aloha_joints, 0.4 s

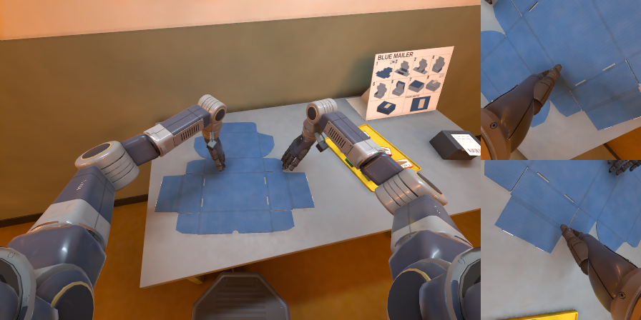R joints 32 63 -71 57 59 -89 -66, 555 -269 55, -3 -57 -82, 5 82 -57, 25, tips 55 104 74, 26 141 100, 4 146 109, -18 145 98, -39 121 88. L joints 13 69 -79 54 61 -92 -44, 546 151 72, -8 71 -70, -9 70 71, 27, tips 56 -104 74, 26 -140 102, 5 -152 104, -17 -145 97, -39 -121 88. Torso joints 602. Base. Head 0 53. Camera 104 0 656, 61 0 -80, 0 -100 0
[0.223, 1.205, -1.379, 0.934, 1.059, -1.603, -0.762, 0.28, 0.056, -0.104, 0.074, 0.026, -0.140, 0.102, 0.005, -0.152, 0.104, -0.017, -0.145, 0.097, -0.039, -0.121, 0.088, 0.555, 1.099, -1.238, 0.992, 1.031, -1.546, -1.153, 0.26, 0.055, 0.104, 0.074, 0.026, 0.141, 0.100, 0.004, 0.146, 0.109, -0.018, 0.145, 0.098, -0.039, 0.121, 0.088, 0.602, 0.000, 0.000, 0.000, 0.001, 0.920]

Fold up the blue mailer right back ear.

[0.189, 1.205, -1.396, 0.888, 1.050, -1.610, -0.763, 0.33, 0.056, -0.104, 0.074, 0.027, -0.142, 0.098, 0.001, -0.161, 0.087, -0.017, -0.145, 0.097, -0.040, -0.123, 0.085, 0.600, 1.052, -1.177, 0.935, 1.110, -1.494, -1.281, 0.30, 0.055, 0.104, 0.075, 0.026, 0.144, 0.097, 0.005, 0.156, 0.098, -0.018, 0.145, 0.098, -0.040, 0.123, 0.085, 0.601, 0.000, 0.000, 0.000, 0.001, 0.919]
